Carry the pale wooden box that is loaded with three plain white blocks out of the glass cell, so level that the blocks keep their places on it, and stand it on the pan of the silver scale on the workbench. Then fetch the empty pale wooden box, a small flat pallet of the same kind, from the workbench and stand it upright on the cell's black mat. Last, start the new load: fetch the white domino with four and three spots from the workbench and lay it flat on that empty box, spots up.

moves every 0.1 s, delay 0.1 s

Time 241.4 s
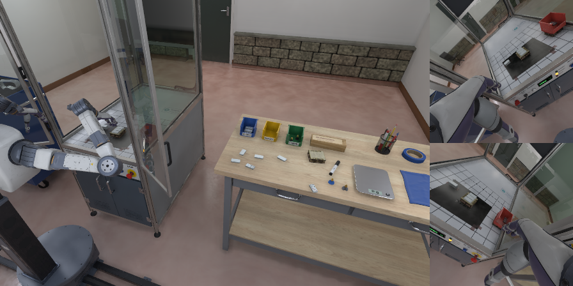C537 R343694541501600500534500594096t515488623i521606624m504606625r487607622l472604602e375697468 L243692549500600500466500406096t515512623i521394624m504394625r487393622l472396602e164626568

hold
R495505503499499504500e500498498
R488513507497497511500
R478521512496495520500
R470528515494493527500
R465529515493493531500
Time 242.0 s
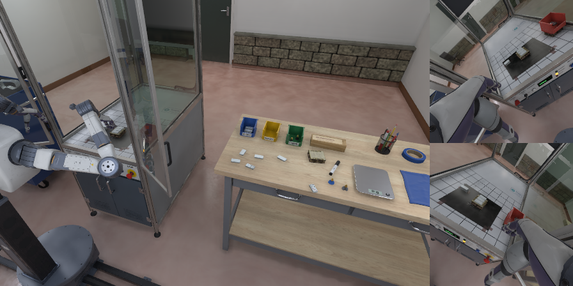C537 R336699544482598495528510595096t515488623i521606624m504606625r487607622l472604602e374699468 L243692549500600500466500406096t515512623i521394624m504394625r487393622l472396602e164626568

R463527514493495533500
R463522512494497534500
R464518511494499534500
R468513510493500535500
R471508510493501535500
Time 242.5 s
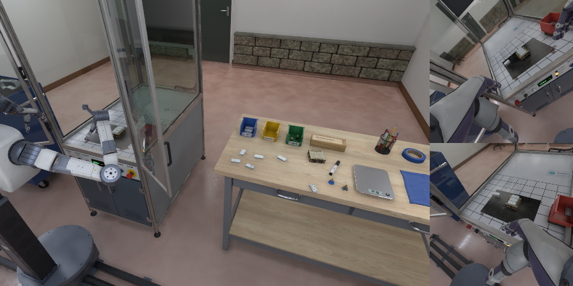C537 R315710550432571482509532594096t515488623i521606624m504606625r487607622l472604602e370715471 L243692549500600500466500406096t515512623i521394624m504394625r487393622l472396602e164626568

R476503510494503534500
R479500511494504534500
R485497512493505533500e475536500
R489495514493506534500e473535500
R494493517493507534500
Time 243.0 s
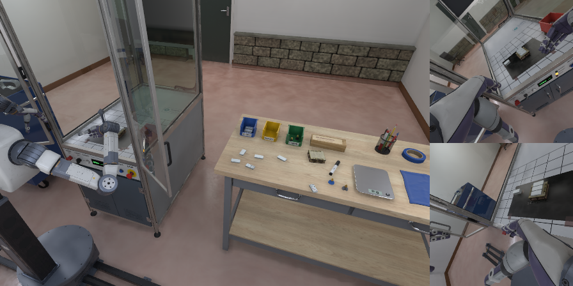C537 R304708556403519482492543590096t515488623i521606624m504606625r487607622l472604602e360733472 L243692549500600500466500406096t515512623i521394624m504394625r487393622l472396602e164626568

R498492518493508534500
R503491519493509533500
R507491520492510532500
R512492522492510532500
R516492523492510533500
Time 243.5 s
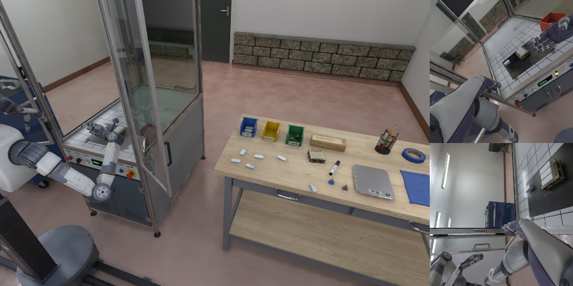C537 R305701566408461498479545587096t515488623i521606624m504606625r487607622l472604602e346748471 L243692549500600500466500406096t515512623i521394624m504394625r487393622l472396602e165626568

R519493524492510532500
R523494525492511532500
R526496526491511532500
R528498526491511533500
R530500528491511533500
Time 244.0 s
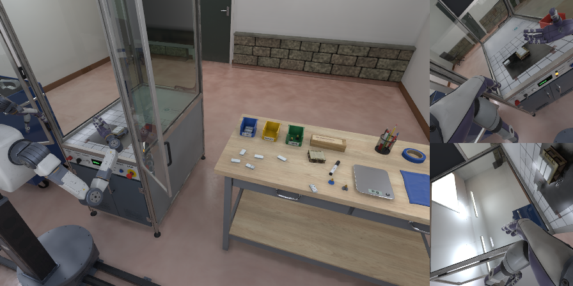C537 R318697579444420520470542586096t515488623i521606624m504606625r487607622l472604602e331757473 L243692549500600500466500406096t515512623i521394624m504394625r487393622l472396602e165626568

R532503529491511533500
R532504531490510532500
R532506532490510532500
R530507533489509532500
R528508534489508533500
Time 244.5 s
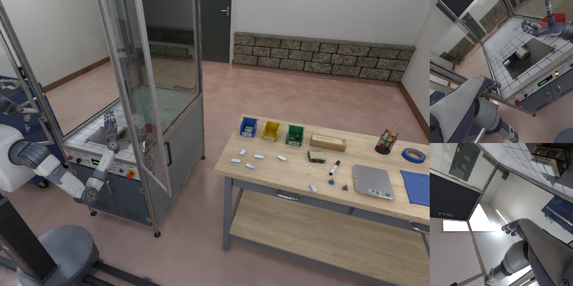C537 R336698595500408539463537585096t515488623i521606624m504606625r487607622l472604602e321762480 L243692549500600500466500406096t515512623i521394624m504394625r487393622l472396602e165626568

R524509536488507533500
R520509538488506532500
R515508541486505532500
R510507543485504532500e551462530
R504507544483502530500e545457537
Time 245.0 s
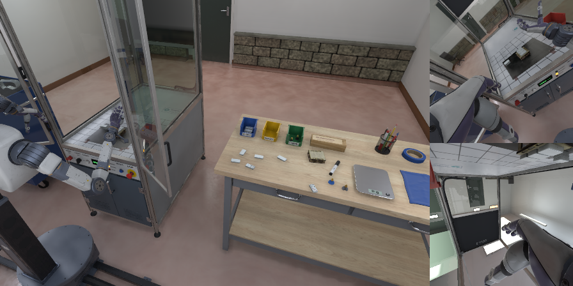C537 R349704615551433553453530583096t515488623i521606624m504606625r487607622l472604602e330755490 L243692549500600500466500406096t515512623i521394624m504394625r487393622l472396602e165626568

R497506545481501529500e533456543
R490505543478500528500e524454546
R485504540476499527500e514455547
R483505534474497525500e506456545
R482507528473497524500
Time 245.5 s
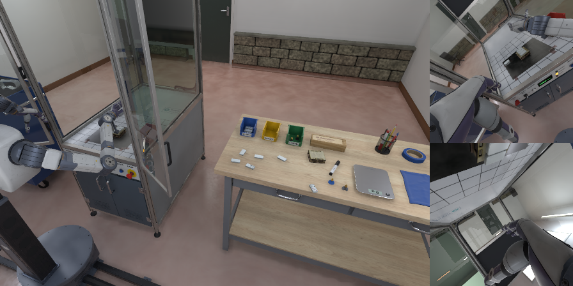C537 R347709636574486566440531573096t515488623i521606624m504606625r487607622l472604602e344735511 L243692549500600500466500406096t515512623i521394624m504394625r487393622l472396602e165626568

R482511520472497522500
R482516514471496522500
R484521506472496521500
R484525500472496522500
R485529493472497522500
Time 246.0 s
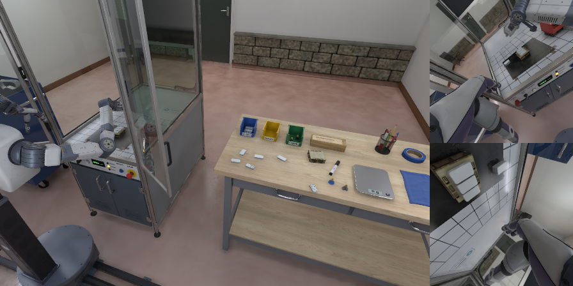C537 R338719644564545563423536553096t515488623i521606624m504606625r487607622l472604602e342717528 L243692550500600500466500406096t515512623i521394624m504394625r487393622l472396602e165626568

R485531489473497523500
R483533485474497524500
R481534483475497525500
R481532481477498525500
R482530480478499525500
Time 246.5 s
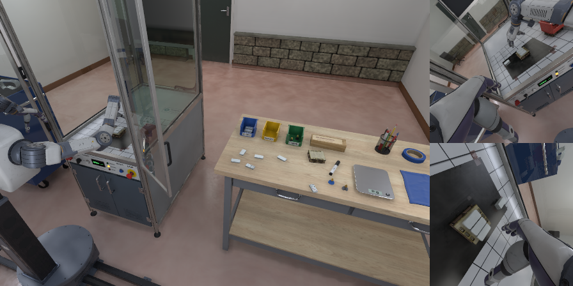C537 R328737636533588535409520535096t515488623i521606624m504606625r487607622l472604602e335711537 L243692549500600500466500406096t515512623i521394624m504394625r487393622l472396602e165626568

R485523482482499521500
R488516486487499517500
R493509491492500511500
R496504496
R499500499499500501500
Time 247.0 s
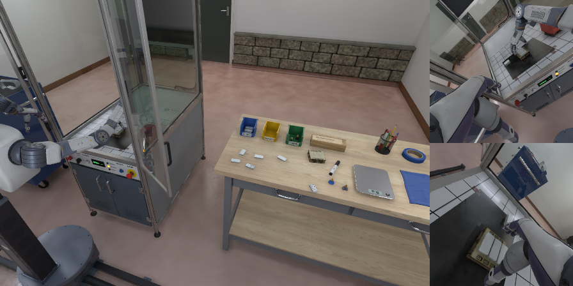C537 R320747628504599512405500531096t515488623i521606624m504606625r487607622l472604602e330710540 L243692549500600500466500406096t515512623i521394624m504394625r487393622l472396602e165626568

R500500500
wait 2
R500502500
R499509501
R499516502
R499519503
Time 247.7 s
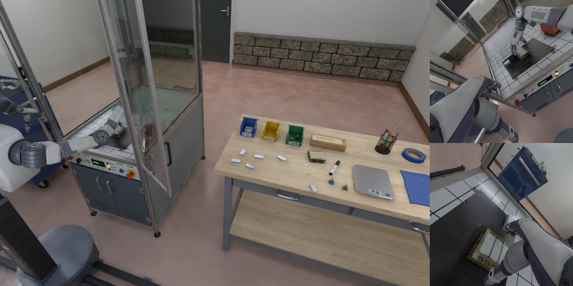C537 R320748628504599512405500531096t515488623i521606624m504606625r487607622l472604602e329710540 L243692549500600500466500406096t515512623i521394624m504394625r487393622l472396602e165626568

R500518502
R499515501
R499511500
R500507500
hold
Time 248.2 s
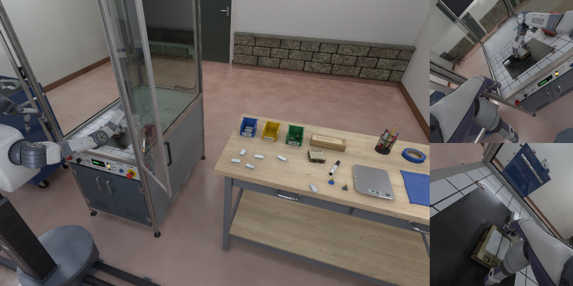C537 R320756629504599512405500531096t515488623i521606624m504606625r487607622l472604602e327712541 L243692549500600500466500406096t515512623i521394624m504394625r487393622l472396602e164626568

hold
hold
Rt500511501i500489501m500488500r500488500l500491505
R500501499
Rt500513501i500487500m500488500r500489500l501491504
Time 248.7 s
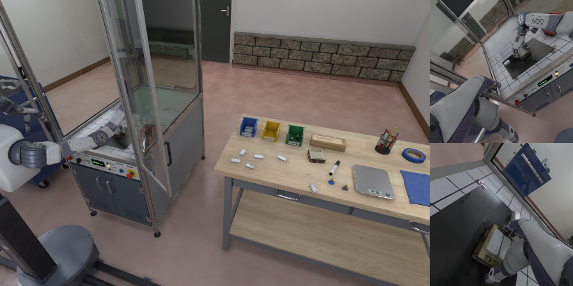C537 R320757629504599512405500531089t515494624i521598626m504599625r488599622l472599605e327712541 L243692549500600500466500406096t515512623i521394624m504394625r487393622l472396602e165626568

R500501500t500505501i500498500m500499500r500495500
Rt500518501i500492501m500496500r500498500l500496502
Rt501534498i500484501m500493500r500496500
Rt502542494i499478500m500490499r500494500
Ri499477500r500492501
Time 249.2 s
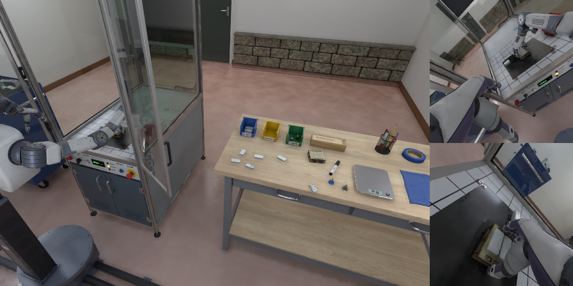C537 R320757629504599512405500531074t516504625i521593625m504592625r487595621l472591608e327712540 L243692549500600500466500406096t515512623i521394624m504394625r487393622l472396602e165626568

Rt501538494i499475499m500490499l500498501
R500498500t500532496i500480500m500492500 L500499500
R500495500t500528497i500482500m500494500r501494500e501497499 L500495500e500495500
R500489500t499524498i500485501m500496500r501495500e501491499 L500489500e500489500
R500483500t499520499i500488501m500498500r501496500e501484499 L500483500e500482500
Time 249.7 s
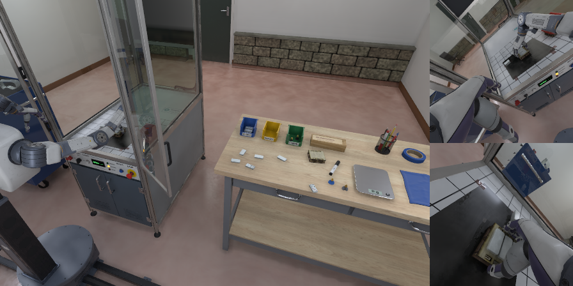C537 R320756629504599512405500531072t516504625i520593625m504589625r487594622l472589609e327712540 L243691550500600500466500406096t515512623i521394624m504394625r487393622l472396602e164625568

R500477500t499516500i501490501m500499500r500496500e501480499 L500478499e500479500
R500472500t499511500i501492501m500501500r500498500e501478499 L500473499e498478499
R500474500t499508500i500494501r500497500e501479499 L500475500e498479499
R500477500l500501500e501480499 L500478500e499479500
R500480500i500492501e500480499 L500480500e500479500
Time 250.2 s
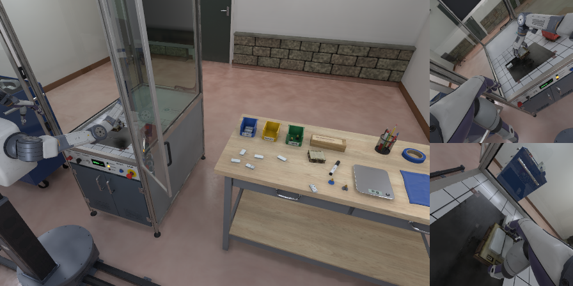C537 R320744629504599512405500531072t515504624i521593625m504590625r488594622l472589609e328702540 L243680549500600500466500406096t515512623i521394624m504394625r487393622l472396602e164616567

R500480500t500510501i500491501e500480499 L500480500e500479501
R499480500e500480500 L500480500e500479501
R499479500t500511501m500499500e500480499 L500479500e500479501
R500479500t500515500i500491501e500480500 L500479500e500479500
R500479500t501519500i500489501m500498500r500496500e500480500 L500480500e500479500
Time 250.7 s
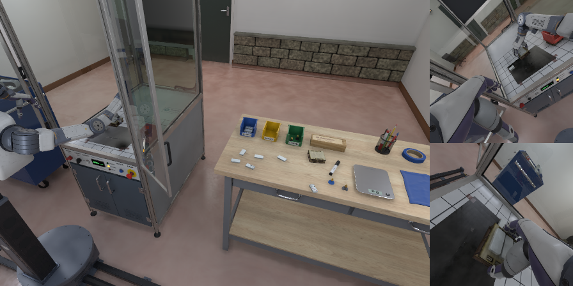C537 R320734629504599512405500531073t515503625i521592625m504590625r488593621l472590609e328692540 L243669550500600500466500406096t515512623i521394624m504394625r487393622l472396602e164605567

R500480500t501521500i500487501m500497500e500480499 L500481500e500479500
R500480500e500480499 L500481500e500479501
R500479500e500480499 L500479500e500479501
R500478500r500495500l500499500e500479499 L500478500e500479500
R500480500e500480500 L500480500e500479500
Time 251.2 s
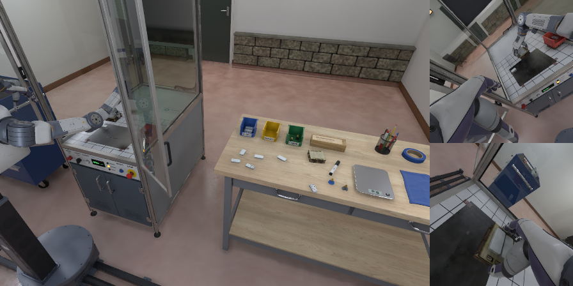C537 R320723629504599512405500531071t515504625i521592625m504589625r488593621l472590609e328681540 L243659550500600500466500406096t515512623i521394624m504394625r487393622l472396602e164595567

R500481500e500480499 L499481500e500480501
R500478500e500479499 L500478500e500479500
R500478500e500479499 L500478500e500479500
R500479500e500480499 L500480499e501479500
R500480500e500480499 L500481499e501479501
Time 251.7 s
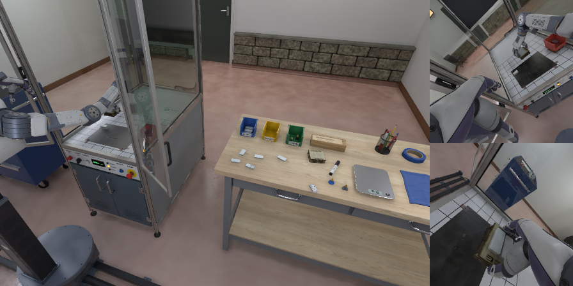C537 R320713629504599512405500531071t515504625i521592625m504589625r488593621l472590609e328671540 L243648550500600500466500406096t515512623i521394624m504394625r487393622l472396602e164584567

R500483500e500480499 L500483500e502479501
R500488500e499483499 L500488500e502482502
R500494500e499491499 L500494500e502490502
hold
hold
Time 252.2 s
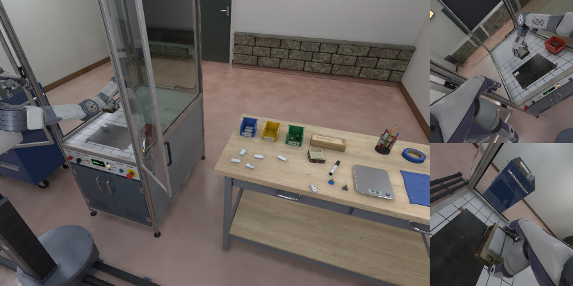C537 R320707629504599512405500531071t515504625i521592625m504589625r488593621l472590609e327662540 L243642549500600500466500406096t515512623i521394624m504394625r487393622l472396602e165576568

hold
hold
hold
R500506490
R499514478
R499523465t502520499i499487500
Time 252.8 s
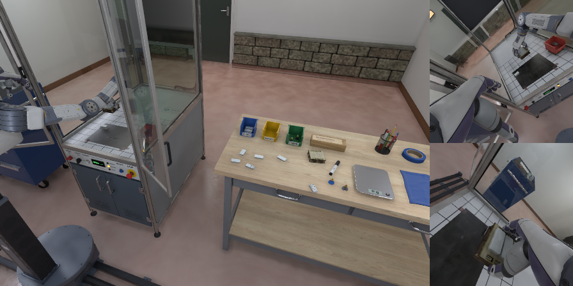C537 R320707628504599512405500531071t515504625i521592625m504589625r488593621l472590609e328664539 L243642550500600500466500406096t515512623i521394624m504394625r487393622l472396602e165576568

R499525457
R497526451 L500500499
R495524449t500517500i500490501
R494523450t499514500i500492501m500499500
R494524449t499511500i500493501
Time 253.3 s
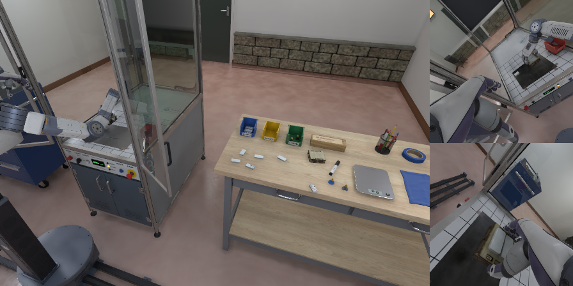C537 R318719607504599512405500531071t517505625i521592625m504589625r488593621l472590609e337685518 L243642549500600500466500406096t515512623i521394624m504394625r487393622l472396602e164576568

R494523448t498510500i500493501m501500500r500496501
R494522447i500492501
R492521446r500497500
R490520446r500498500
R489519448
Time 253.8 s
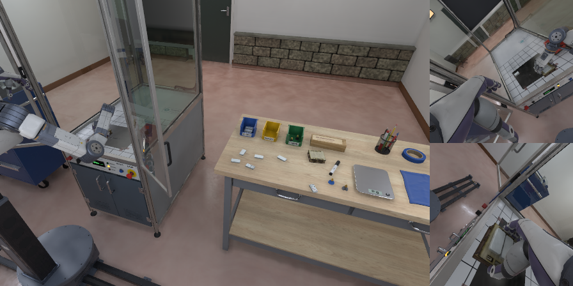C537 R315731580504599512405500531072t515503624i521592625m505589625r488592622l472590609e342697491 L243642549500600500466500406096t515512623i521394624m504394625r487393622l472396602e164576568

R489519450
R489519450
R488519449
R487517448499500501500
R486516447
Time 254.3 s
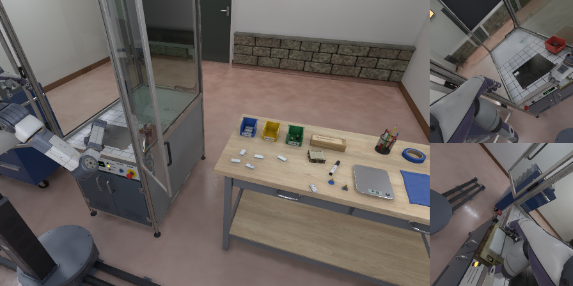C537 R309741554504599512405500531072t515504624i521592625m505589625r488593622l472590609e343699465 L243642550500600500466500406096t515512623i521394624m504394625r487393622l472396602e164576568

R486517447t501511501m499500500e497490449
R485518446
R486518448
R486518447499501500500t501516500i500490501m500499500r500497500
R487518448t500519500i500488501m500498500e494479455
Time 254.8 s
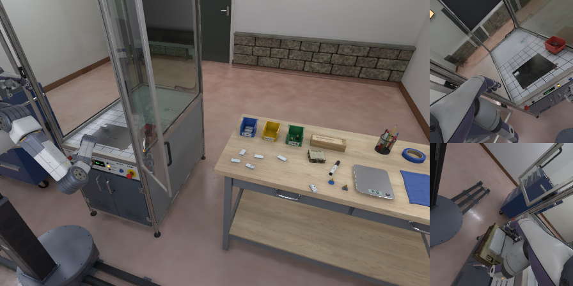C537 R302749528503599512405500531073t515503625i521592625m504590625r488593622l472590609e342694440 L243642549500600500466500406096t515512623i521394624m504394625r487393622l472396602e164576568

R487518449t500520500r500496500e492478458
R488519451e492478463
R489518454t500518500
R491514463
R495509474
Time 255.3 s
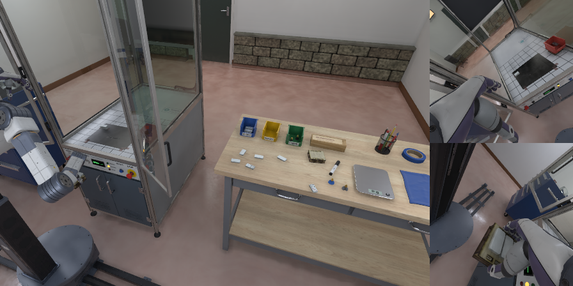C537 R295759503504599511405500532072t516504625i521592625m504589625r487593622l472590609e339683420 L243642549500600500466500406096t515512623i521394624m504394625r487393622l472396602e165576568

R498505486
hold
hold
hold
B500497500
B500489500
